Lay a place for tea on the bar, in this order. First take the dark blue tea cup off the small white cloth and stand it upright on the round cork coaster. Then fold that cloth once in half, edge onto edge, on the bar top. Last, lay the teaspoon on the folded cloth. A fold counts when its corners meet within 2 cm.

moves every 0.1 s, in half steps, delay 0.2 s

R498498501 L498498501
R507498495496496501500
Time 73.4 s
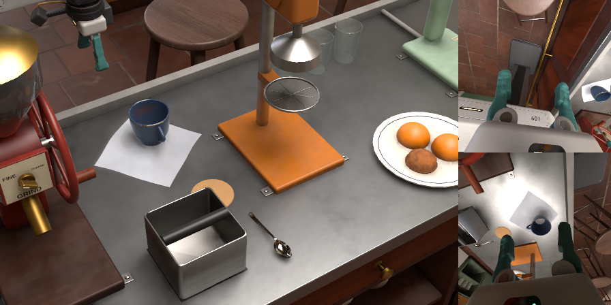C543 R438697524500600500448500585072e405598578 L434688658500600500552500415072e367598671

R521498485491488501493
R541498471485478503500
R561500458477468506495 L498500501
R575500450471460508500
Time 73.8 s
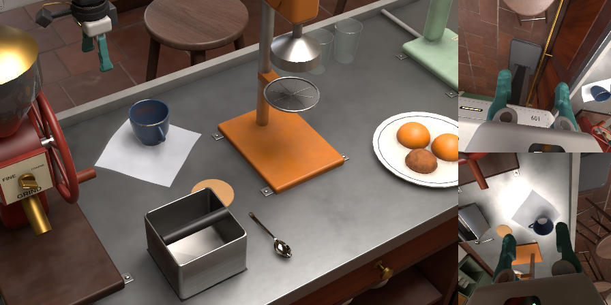C543 R441697522499600496443503582065e406599578 L434688658500600500552500415072e367598671

R585498443467456506494
R588496441466454507500
R591496439466452507495
R591496439465454505500
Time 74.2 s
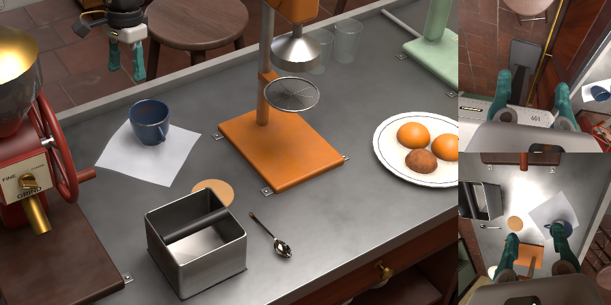C543 R455697512498597478424513563054e414603573 L434689658500600500552500414072e367598671

R591496439463454506494
R590496440463452506500
R591494439465450505494
R591494439465452505500
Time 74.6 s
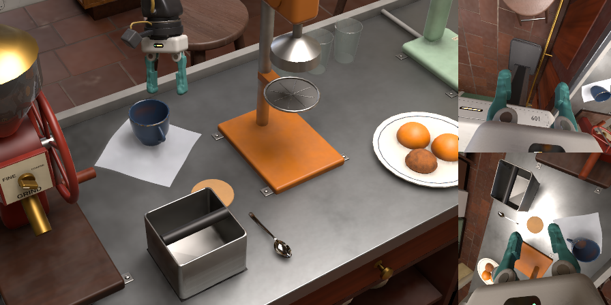C543 R478697496505588452405519525043e425610570 L434689658500600500552500415072e367598671

R590494440465454505495
R591494441465452505500
R591494441465452505496
R584494446467456506500
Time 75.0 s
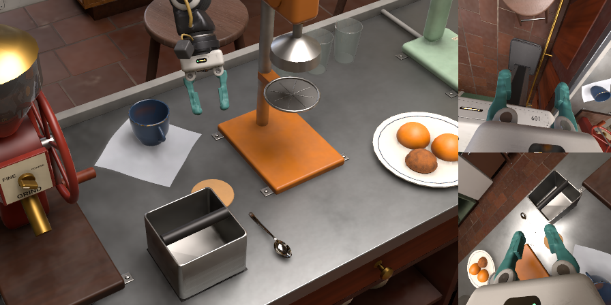C543 R498697483520575437402515486032e435621565 L434689658500600500552500415072e367598671

R574494453469460505500
R557494463475468503500
R537494476484478501500
R520494486490486500500
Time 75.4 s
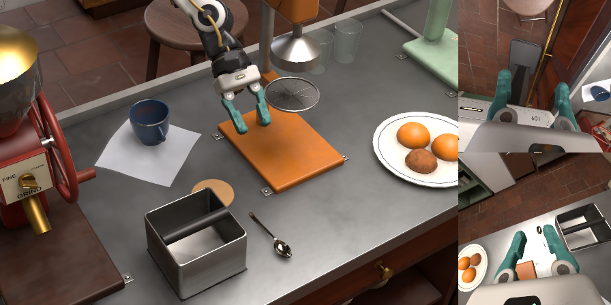C543 R516697472537562431411503455028e440637558 L434689658500600500552500415072e367598671

R505496494494494499497
hold
R496496501499500498500
hold
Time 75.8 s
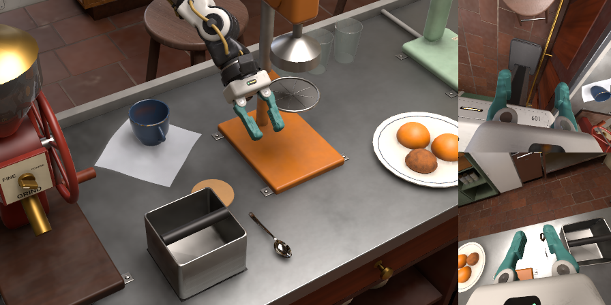C543 R520696469543558430415499448028e441644555 L434689658500600500552500415072e367598671

R497498502500500500497
R497498502500500500497
R496498501500500500497
hold
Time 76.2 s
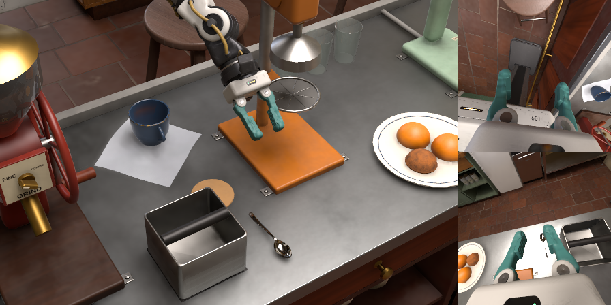C543 R520696469543558430415500447028e441644555 L434689658500600500552500415072e367598671

hold
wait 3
R495496503
R493494505
hold
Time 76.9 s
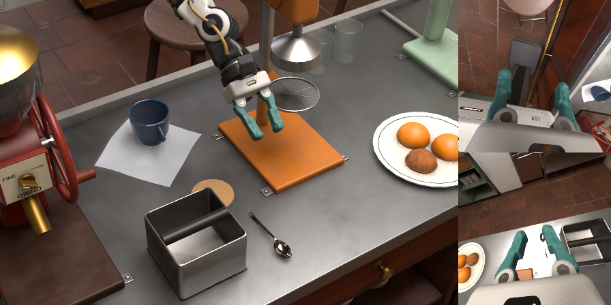C543 R520696469543558430415500448025e441644555 L434689658500600500552500415072e367598671

hold
hold
R496498501 L497500502
R496504501e499510498 L497506502e502508499
R497514502e499520498 L498516501e502518499
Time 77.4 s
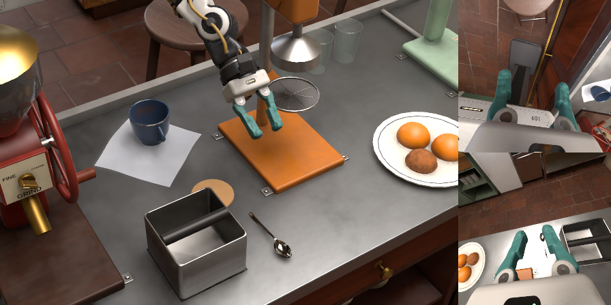C543 R520696469543558430415500447025e440643555 L434689658500600500552500415072e367598671

R497526502e499532498 L497526500e500530500
R497534502e500540500 L497534500e500538500
R497542502e502546499 L497544502e502542499
R497550502e502550499 L497552502e506544498
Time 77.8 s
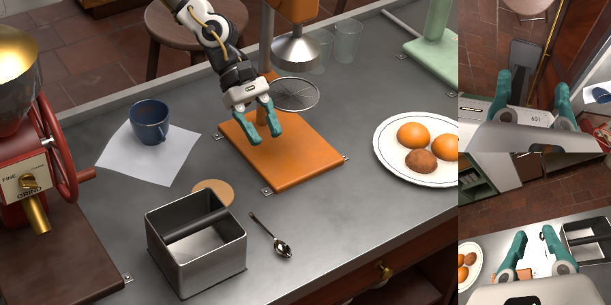C543 R520701469543558430415500448025e440647555 L434693658500600500552500415072e367601671

R496544501e502548499 L497546500e504542499
R496538501e499544498 L497538500e502542499
R497538502e499546498 L497540502e502542499
R497538502e499546498 L497538502e502542499
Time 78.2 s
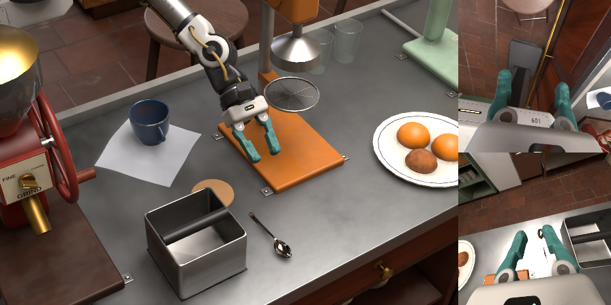C543 R520711469543558430415499447025e441657555 L434704658500600500552500415072e368610671

R497538502e500544500 L498538501e502542499
R496540501e500544500 L497540500e502542499
R497538502e499544498 L497540500e502542499
R497538502e499544498 L498540501e502542499
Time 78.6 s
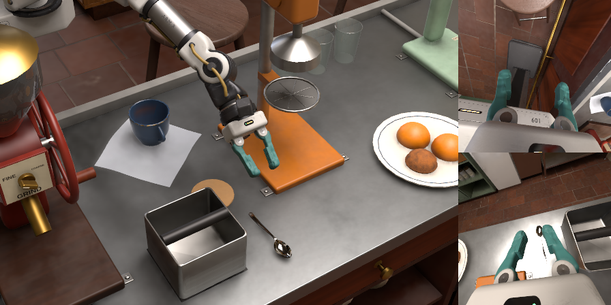C543 R519720469543558430415500447025e441665555 L434713658500600500552500415072e367619671

R496536501e499544498 L497538502e500542500
R497538502e499546498 L496540501e500542500
R498538501e499546498 L497540500e500542500
R496540501e502546499 L498540501e502542499
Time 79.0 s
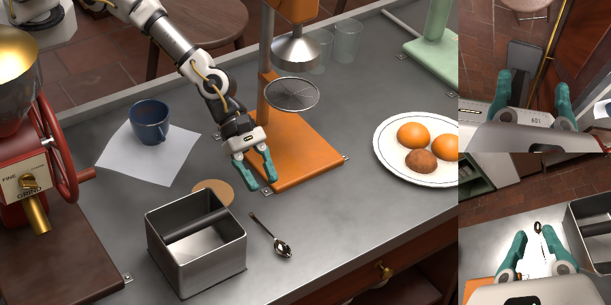C543 R519729469543558430415500447025e441675555 L434722658500600500552500415072e368629670

R496538501e500544500 L498538501e500542500
R497536502e499544498 L498538501e500542500
R497540502e500548497 L497542502e502544499
R498540501e500546497 L496542501e502542499
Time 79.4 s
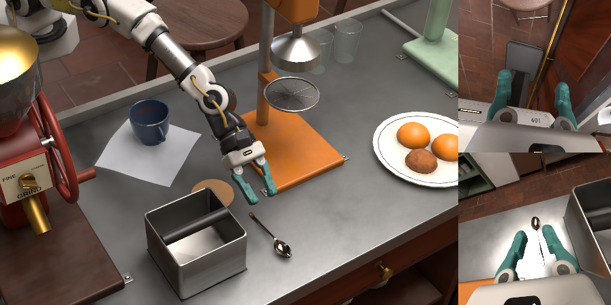C543 R519738469543558430415499447025e441684555 L434731658500600500552500415072e367638671

R498538501e500544497 L497540500e502540499
R496534501e499540498 L498536501e500540500
R497530502e499538498 L498530501e497540500
R497522502e497534500 L497522502e496534501
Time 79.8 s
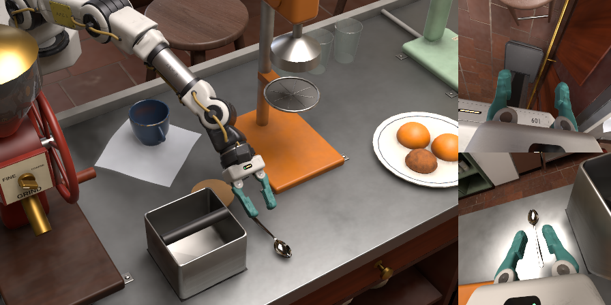C543 R520747469543558430415500448025e441693555 L434740658500600500552500415072e368647670

R497510502e499520498 L497512500e497520500
hold
hold
hold
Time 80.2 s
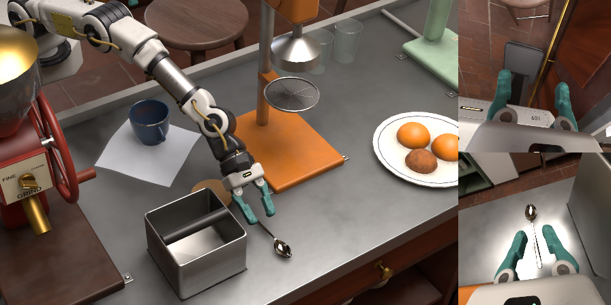C543 R519752469543558430415500447025e440699555 L434744658500600500552500414072e366653671

hold
hold
R499500498
R500502497499502498500
R502504496
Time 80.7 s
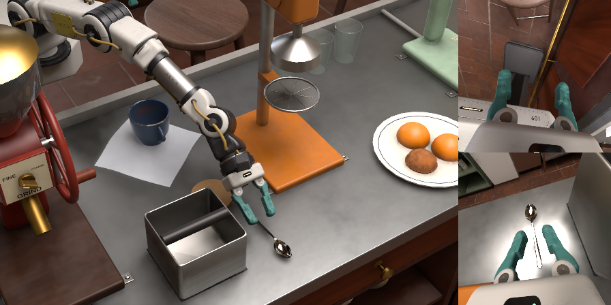C543 R520752469543558430415500447025e440699555 L434744658500600500552500415072e367653671

R505506497
R504504495
R504504495500502500500
R502504496
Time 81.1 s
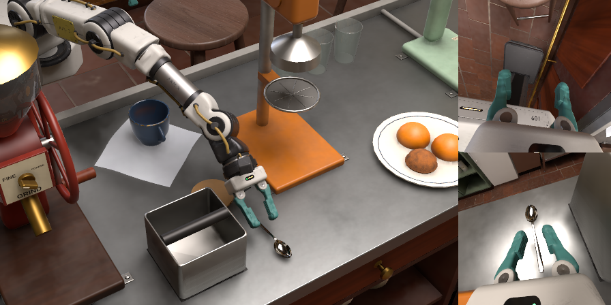C543 R521753468542557430414500448025e441702554 L434744658500600500552500415072e367653671

R502506496
R500508497
R500510500500500497500
R498508501
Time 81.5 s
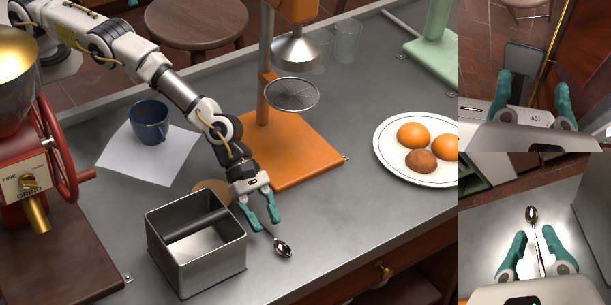C543 R522754467541557429414500449025e441708553 L434744658500600500552500415072e367653671

R497508500
R497508500
R498508501
R497508502
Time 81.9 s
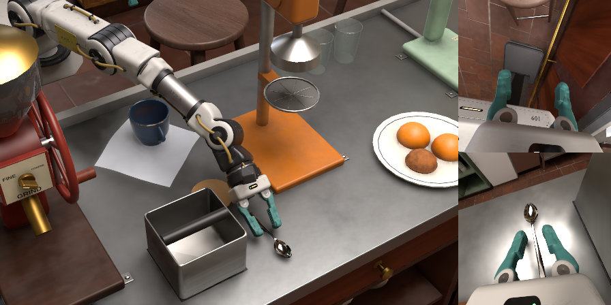C543 R522757467542557430414501449025e442711553 L434744658500600500552500415072e367653671

R497510502
R497508502
R497496502
hold
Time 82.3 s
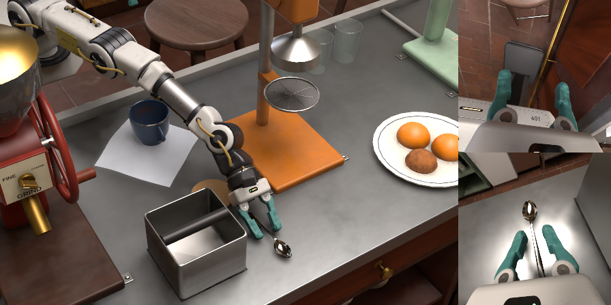C543 R523759466542557429414501449025e442714553 L434744658500600500552500415072e367653671

hold
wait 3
R497498502500500500475
hold
hold
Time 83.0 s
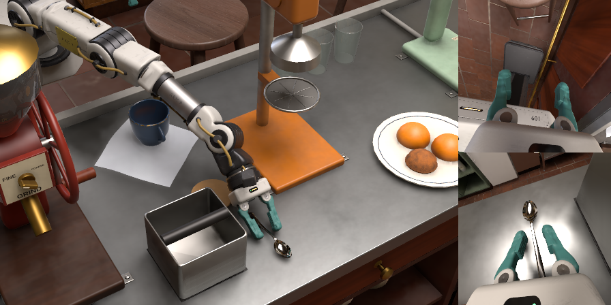C543 R523759467542557430414501449025e442713553 L434744658500600500552500415072e367653671

hold
hold
hold
R494494502
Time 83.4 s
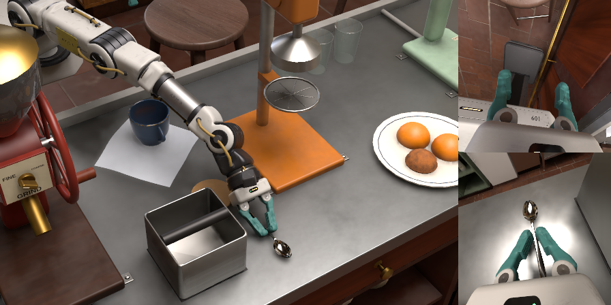C543 R523759467542557430414501449005e442714553 L434744658500600500552500415072e367653671

R493472505
R493450515
R485456542
R473474566
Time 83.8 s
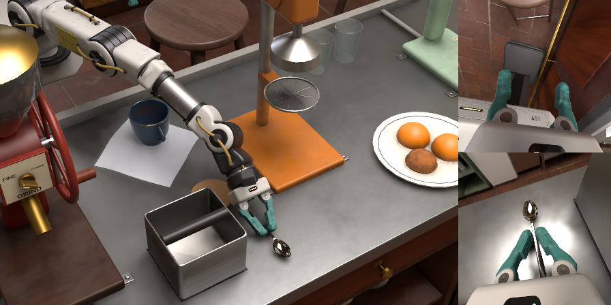C543 R522757467542557430414501449005e442711553 L434744658500600500552500415072e367653671

R463488580
R461498581500500503500
R461500581
R462500582
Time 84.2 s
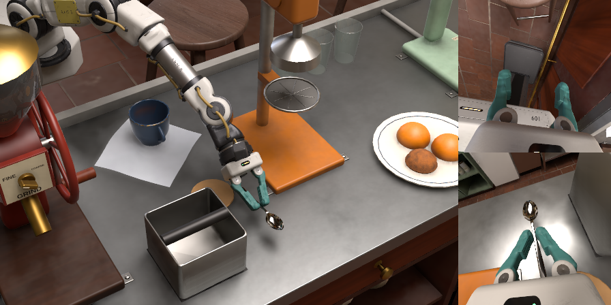C543 R519751476543557429414501449005e443690565 L434744658500600500552500415072e367653671

R462500582
R464500581
R464500581500500500500
R465502578
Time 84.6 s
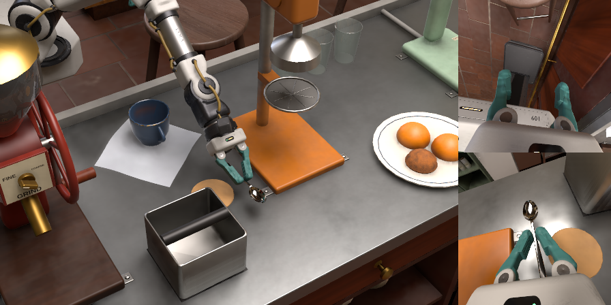C543 R511751494543557430415500448005e448682588 L434744658500600500552500415072e367653670

R471514567
R478526549
R488520525
hold
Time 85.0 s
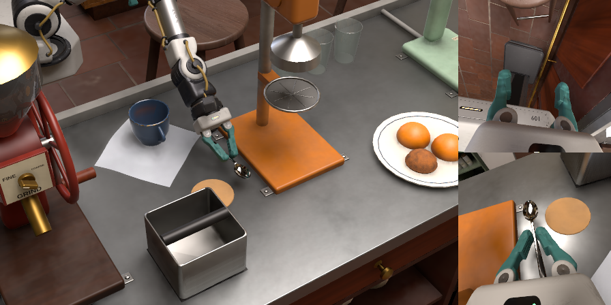C543 R503752513543557430415501448005e449684609 L434744658500600500552500415072e367653670

hold
hold
hold
hold
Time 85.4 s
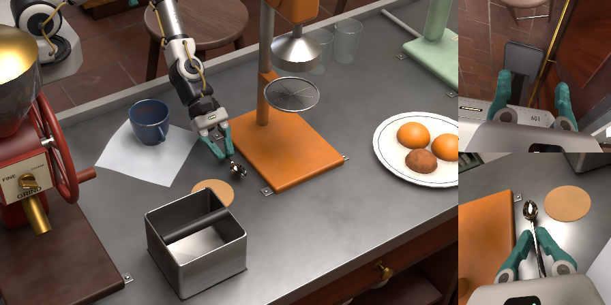C543 R502755516543557430414500448005e449686613 L434744658500600500552500415072e367653670

R498498501
R500498500
hold
hold
hold
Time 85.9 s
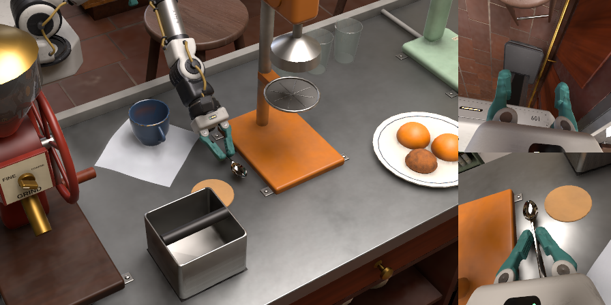C543 R502755516543557430415500448005e449687613 L434744658500600500552500415072e367653671

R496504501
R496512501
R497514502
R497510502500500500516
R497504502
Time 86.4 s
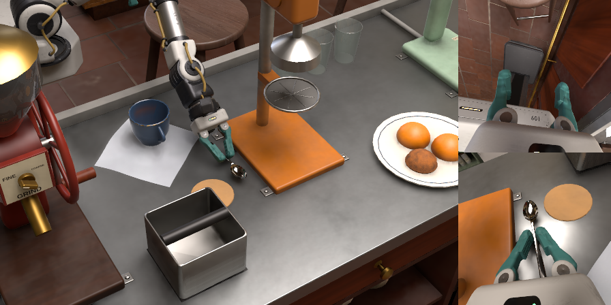C543 R502757516543557430414500448005e450688613 L434744658500600500552500415072e367653671

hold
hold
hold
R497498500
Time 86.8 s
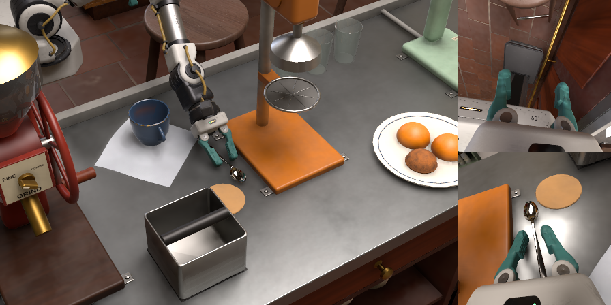C543 R502759516543557430414500448022e451690614 L434744658500600500552500415072e367653670

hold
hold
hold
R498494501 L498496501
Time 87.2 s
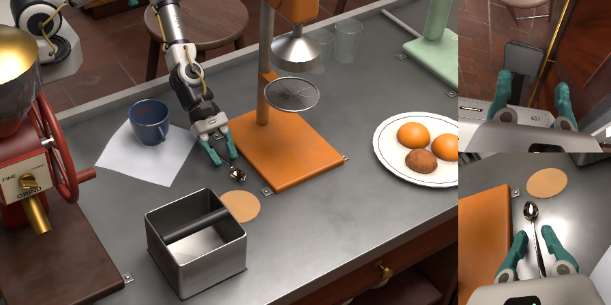C543 R502759516543557430414500448022e451690614 L434744658500600500552500415072e367653671

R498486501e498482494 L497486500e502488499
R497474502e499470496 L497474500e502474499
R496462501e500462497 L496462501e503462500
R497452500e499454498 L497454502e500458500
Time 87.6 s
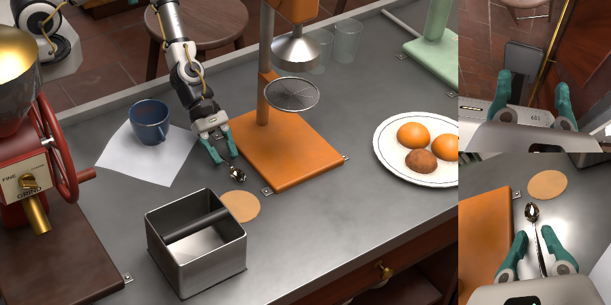C543 R502757516543557430414500448022e450688613 L434742658500600500552500414072e367653670

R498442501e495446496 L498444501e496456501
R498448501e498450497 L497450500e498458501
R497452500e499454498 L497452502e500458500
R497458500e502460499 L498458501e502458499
